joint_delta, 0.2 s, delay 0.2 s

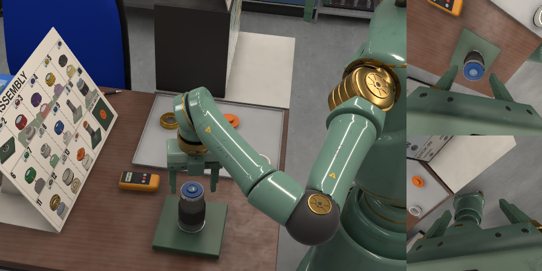R joints 125 44 -81 129 -106 122 -134, 380 -158 263, 0 0 -100, 0 -100 0, 110. L joints 133 105 -108 123 133 -126 12, 351 486 146, 1 0 -100, -79 -62 0, 73. Torso joints 194. Base. Camera -87 1172 1032, 39 -63 -67, -84 -54 3

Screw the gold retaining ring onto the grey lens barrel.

R498500499500499499500500 L490380536478567493745500 T501 B500500500
